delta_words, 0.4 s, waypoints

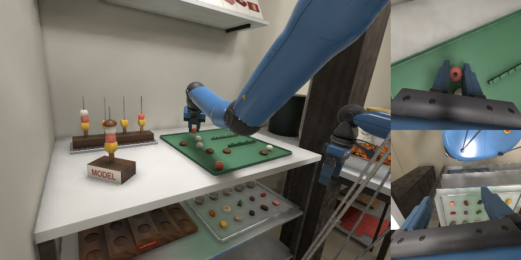R 497 312 637, -4 100 6, -78 0 -62, 94. L 9 237 911, 2 82 57, 100 0 -3, 26. Camera 1129, 2 26 97, 100 -6 0

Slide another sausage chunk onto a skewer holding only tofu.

R right 0 L left 94 up 99 near 74 ccw 15 close 6
